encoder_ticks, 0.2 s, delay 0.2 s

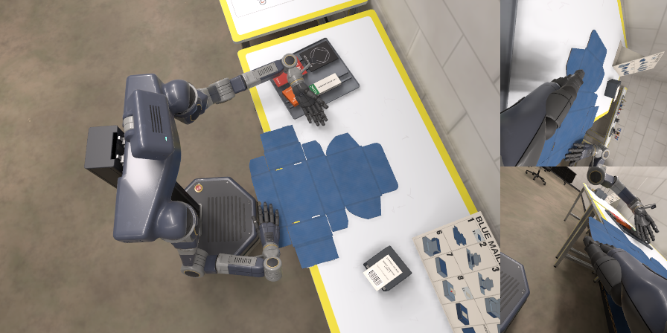R joints 91 18 -81 93 72 -104 -88, 321 -164 759, -9 30 -95, -2 95 30, 28, tips 55 104 74, 27 141 100, 4 154 102, -18 145 97, -40 122 85. L joints 57 46 -47 53 110 -92 50, 534 265 935, -6 -95 31, -61 27 74, 29, tips 56 -104 74, 26 -141 100, 4 -154 102, -18 -145 97, -40 -122 85. Torso joints 541. Base. Camera 420 -450 2353, -9 33 -94, 99 -3 -10
3082,2248,1122,3103,2872,862,1041,28,55,104,74,27,141,100,4,154,102,-18,145,97,-40,122,85,2696,2566,1516,2650,3295,1005,2617,29,56,-104,74,26,-141,100,4,-154,102,-18,-145,97,-40,-122,85,541,0,0,2048

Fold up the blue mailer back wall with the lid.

3089,2240,1114,3077,2860,872,1015,29,55,104,74,26,144,96,4,153,102,-17,144,98,-40,122,85,2631,2606,1541,2512,3355,983,2867,29,56,-104,74,27,-144,96,4,-154,102,-17,-145,98,-40,-122,85,541,0,0,2048
